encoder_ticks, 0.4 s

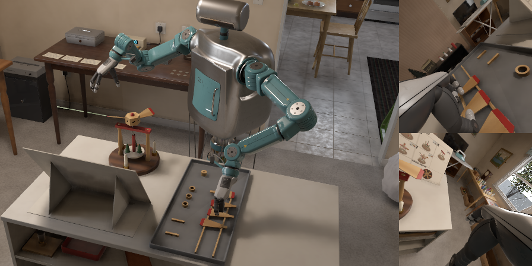R joints 41 44 -16 121 43 -101 33, 484 -295 230, 0 0 -100, 100 0 0, 96, tips 15 -12 123, 21 106 124, 4 106 125. L joints 82 87 -115 116 24 -55 102, 387 490 39, 2 1 -100, -77 -64 -2, 25, tips 16 -19 106, 16 -75 108, 6 -43 74. Torso joints 356. Base. Camera 1205 1465 1157, -50 -69 -53, -83 56 6
2518,2548,1865,3428,2532,895,2421,96,15,-12,123,21,106,124,4,106,125,2980,3034,740,3362,2319,1420,3205,25,16,-19,106,16,-75,108,6,-43,74,356,0,0,2048

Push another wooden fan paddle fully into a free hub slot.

2518,2548,1865,3428,2532,895,2421,96,15,-12,123,21,106,124,4,106,125,2993,3052,756,3381,2344,1406,3174,25,16,-19,106,16,-75,108,6,-43,74,356,0,0,2048
